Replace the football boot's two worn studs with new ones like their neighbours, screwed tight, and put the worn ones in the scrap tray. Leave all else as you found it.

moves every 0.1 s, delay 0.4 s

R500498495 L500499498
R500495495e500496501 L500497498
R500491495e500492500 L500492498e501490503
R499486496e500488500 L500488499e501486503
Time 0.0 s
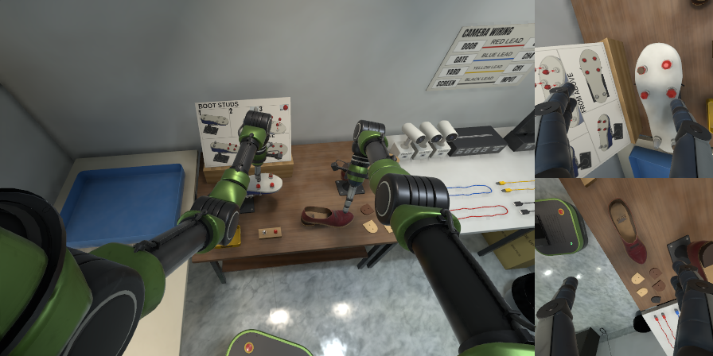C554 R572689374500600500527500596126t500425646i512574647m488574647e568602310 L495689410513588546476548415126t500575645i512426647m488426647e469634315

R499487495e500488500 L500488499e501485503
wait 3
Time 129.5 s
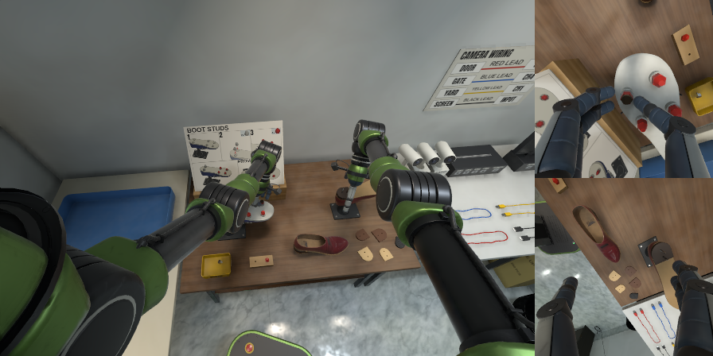C554 R572689374500600499527501596126t500425646i512574647m488574647e568600311 L494719383504600505449506414025t500522645i512479646m488480647e475628319

L498499498502575502500
L499500498502576502500
L499501499503576502500
L499501499503575501500
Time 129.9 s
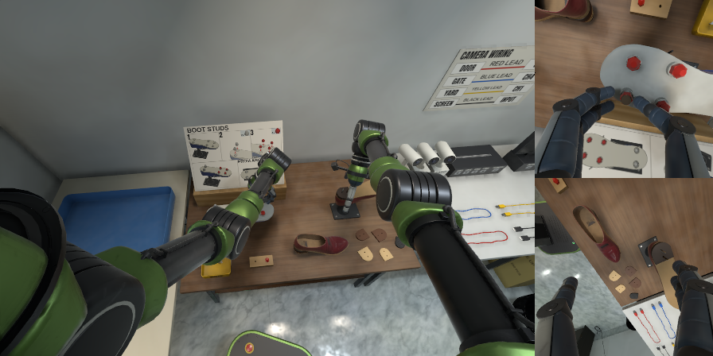C554 R572689374500600499527501596126t500425646i512574647m488574647e568600311 L494718383507600500401507491025t500522645i512479646m488480647e475639307

L499502499503573500500
L499502500503569499500
L499501501503552499500
hold
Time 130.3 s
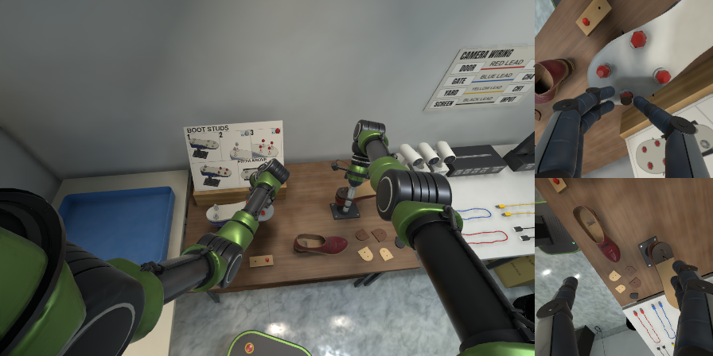C554 R572689374500600499527501596126t500425646i512574647m488574647e568600311 L494719382504600496421506561025t500522645i512479646m488480647e470648294

hold
L500499500501504499500
L500499499
hold
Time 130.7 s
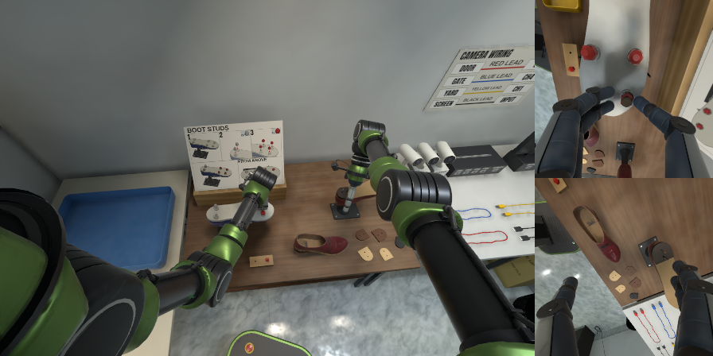C554 R573689374500600499527501596126t500425646i512574647m488574647e568600311 L494720382499600496496504600025t500522645i512479646m488480647e464652286

hold
L500500498t500496500i500504500m500506499
L500501498500499500500
Lt500496500i500504500
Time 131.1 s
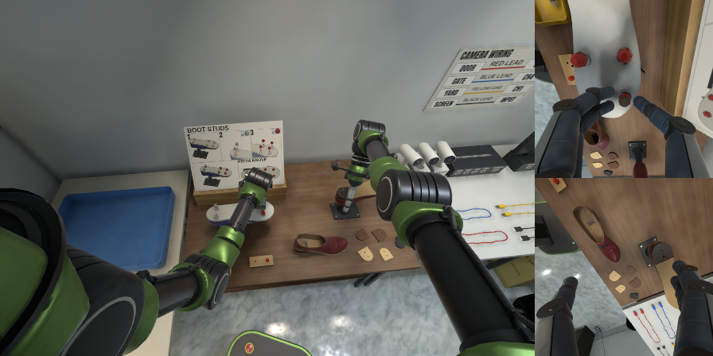C554 R572689374500600499527501596126t500425646i512574647m488574647e568600311 L493720383500600497507503600025t500522645i512479646m488480647e463653285

L500501499500499500500t500496500i500504500m500505500
L500500498t500501500i500504500
Lt500501500i500504500m500504500
Li500504500m500505500
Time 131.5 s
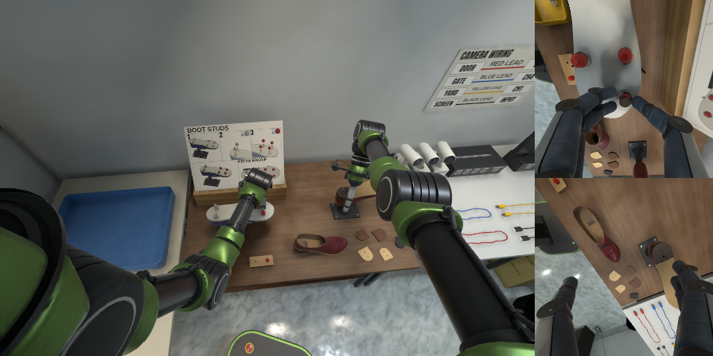C554 R573689374500600499527501596126t500425646i512574647m488574647e568600311 L494720382500600497507503600018t500519645i512482646m488484646e463653285

L500499498500496500500i500504500
L500499498500479500500i500504500m500505500
L501500498500459500500i500504500m500505500
L501500499500442500500i500504500m500500499
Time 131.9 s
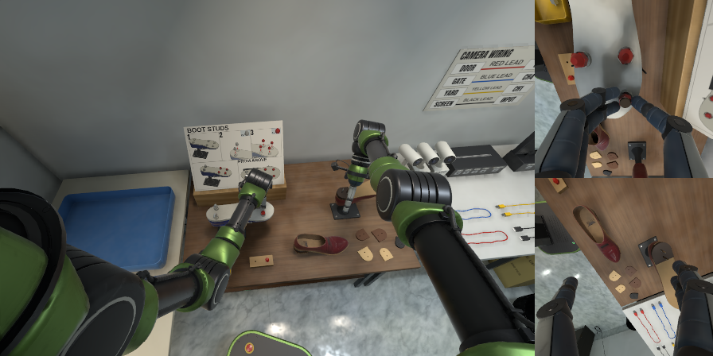C554 R572689374500600499527501596126t500425646i512574647m488574647e568600311 L493720382500600497506503600014t500519645i512487646m488489646e463653285

L500499500500433500500i500504500m500498500
L500499500499429500500i500501500m500502500
L500498501499427500500t500493497i500503498m500506498
L500498501499427500500t500488495i500506496m500510496
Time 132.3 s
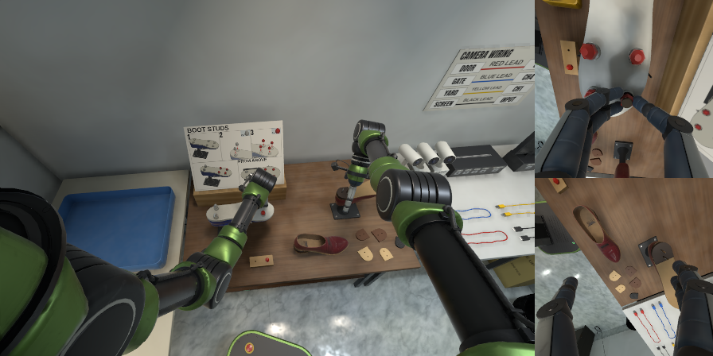C554 R573689374500600499527501596126t500425646i512574647m488574647e568600311 L494720382501600497487503599011t500520646i512491646m488493647e464652286

L499498501500426500500t500487495i500507496m500511495
L499497500500427500500i500505498
L499497500500427500500m500512495
L500496501499427500500i500502499m500512495
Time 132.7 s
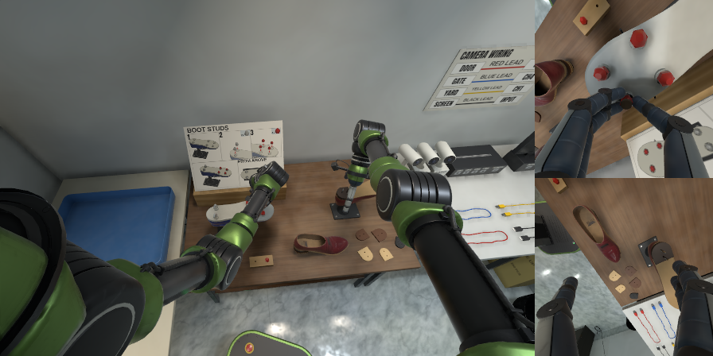C554 R572689374500600499527501596126t500425646i512574647m488574647e568600311 L494721382505600497422505562009t500519645i512494646m488493647e470647295

L499496501499426501500i500499500m500513494
L499497500499426500500m500515493
L498497499499426500500
L498497499499426500500
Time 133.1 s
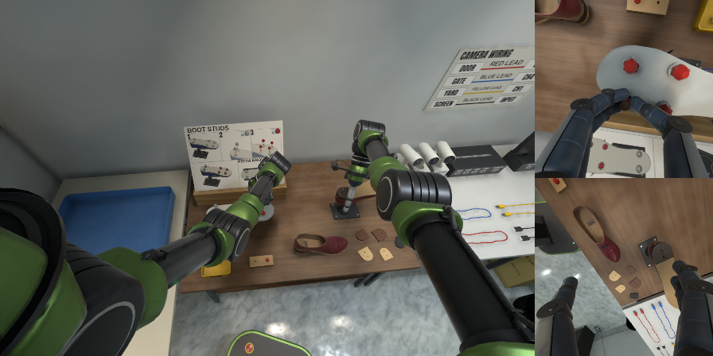C554 R572689374500600499527501596126t500425646i512574647m488574647e568600311 L494721382506600502403507475004t500517644i512499644m488492647e475638308

L497496499499426499500
L497496498499426499500
L497497497499426499500
L498497497500426499500
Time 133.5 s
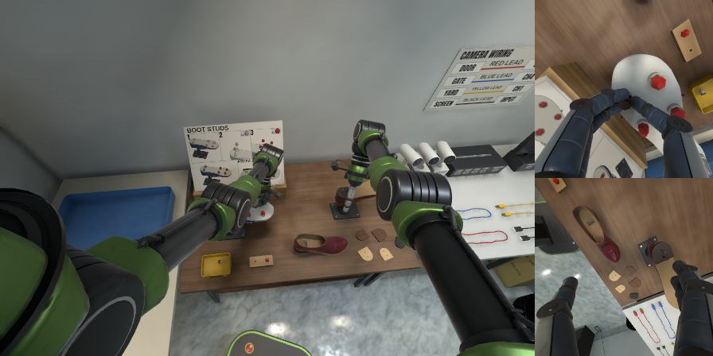C554 R572689374500600499527501596126t500425646i512574647m488574647e568600311 L494721383503600505444506417004t500517644i512498643m488492647e475627320

L498497497500426498500
L498497496500426498500
L499497496500426497500
L499497496500426497500
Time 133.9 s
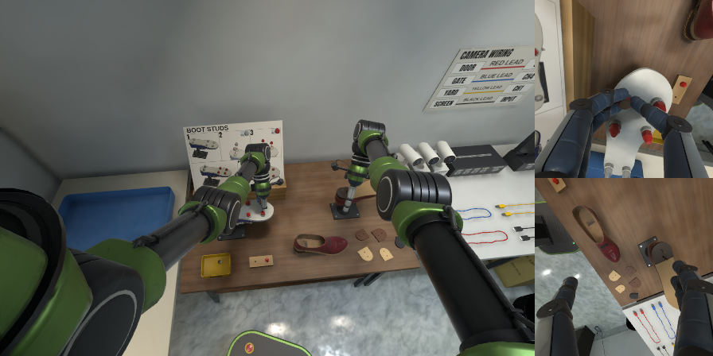C554 R572689374500600499527501596126t500425646i512574647m488574647e568600310 L493721383497600505533506406004t500516644i512498644m488492647e469630319

L499497496500426497500i500500501m500516492
L499497496501426496500
L500497496501426497500
L500497496502427497500
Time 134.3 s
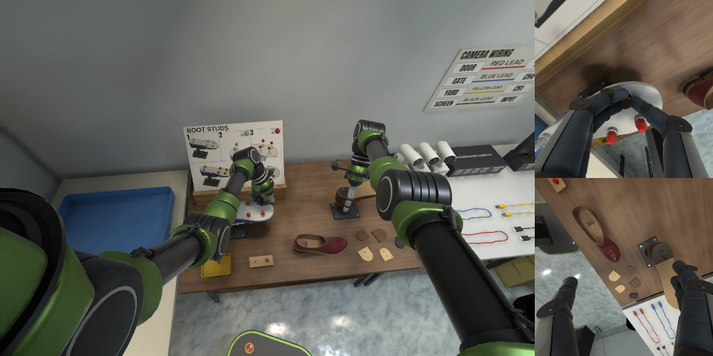C554 R572689374500600499527501596126t500425646i512574647m488574647e568600310 L493721382494600502591506460005t500516644i512497644m488492647e463641307

L501497496502430498500
L502496497503445498500
L502494498503466499500i500498501m500512494
L501488499i500503498m500509496
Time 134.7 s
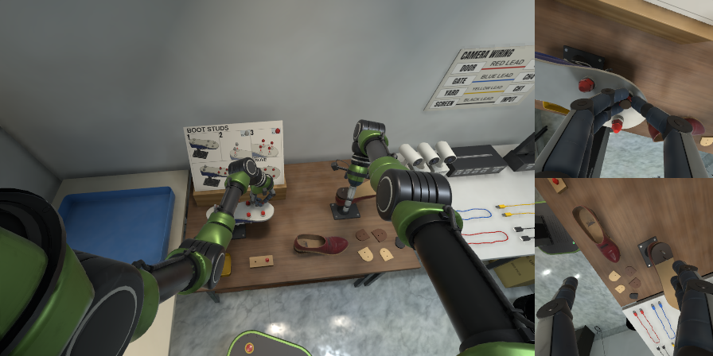C554 R572689374500600499527501596126t500425646i512574647m488574647e568600310 L493721382496600497595505531004t500517644i512498645m488494646e460649293

L500483501
L499480500
L500477500
L500481499
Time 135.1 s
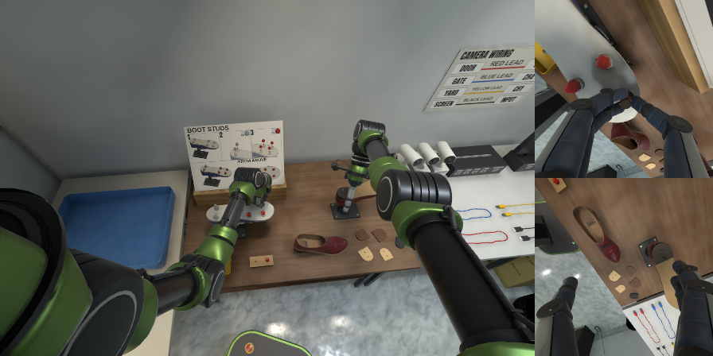C554 R572689374500600499527501596126t500425646i512574647m488574647e568600311 L493719382499600497555503583004t500517644i512497645m488495646e461653286

L500487498
hold
Lm500511495
hold
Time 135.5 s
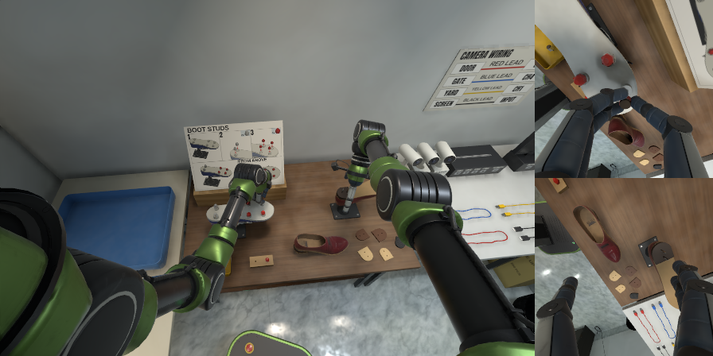C554 R573689374500600499527501596126t500425646i512574647m488574647e568600311 L493713382499600498553502585004t500517644i512497644m488494646e461653285

hold
L491499490
L480500479500501500500
L466500465
L456500455500502500500
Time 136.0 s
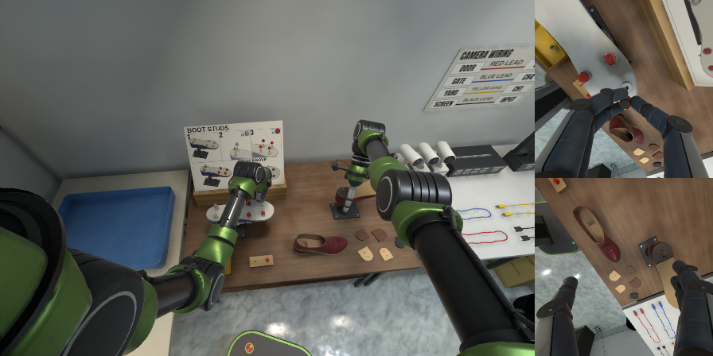C554 R573689374500600499527501596126t500425646i512574647m488574647e568600311 L493711382499600498553502585004t500517644i512497644m488494646e461653284

L449500448500502499500
L445501445500503499500
L444501445500503500500
L444503446500503500500
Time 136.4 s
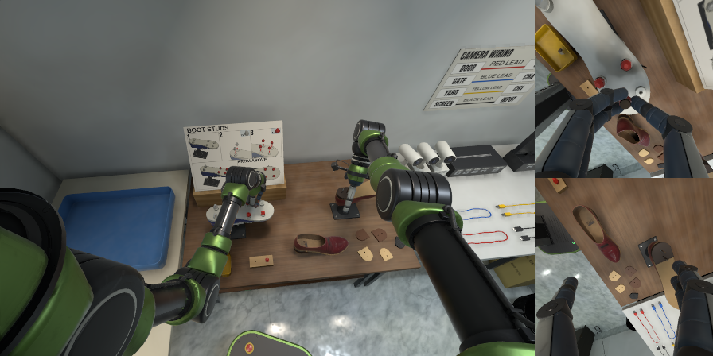C554 R572689374500600499527501596126t500425646i512574647m488574647e568600311 L486711375499600498554502584004t500517644i512497644m488494646e458655278

L446508447500503500500
L448517449500503500500
L456533455500503500500
L463550462501503500500
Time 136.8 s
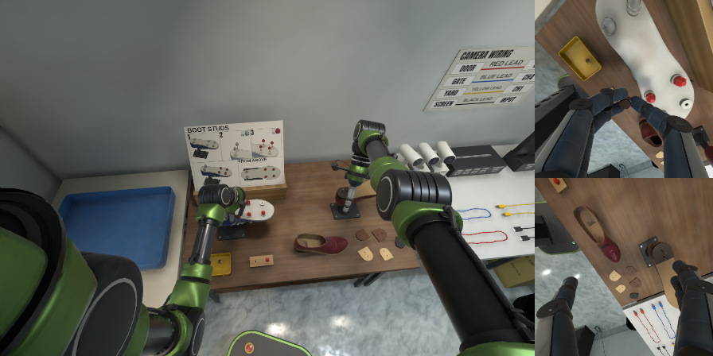C554 R573689374500600499527501596126t500425646i512574647m488574647e568600311 L469712358500600499556501583004t500517644i512497644m488494646e453659260

L472563471
L478568477501502501500t500494498i500501499m500509496
L483565482500502501500t500493498i500502499
L486559485500502500500t500492497i500504498m500511495
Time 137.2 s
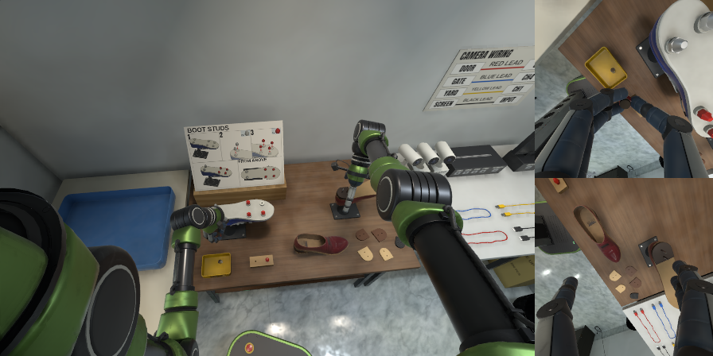C554 R573689374500600499527501596126t500425646i512574647m488574647e568600311 L453719342501600499559500581004t500517644i512497644m488494646e453658244

L488548488t500490497i500505498
L490537491501501500500
L494522494
L497511496m500512494
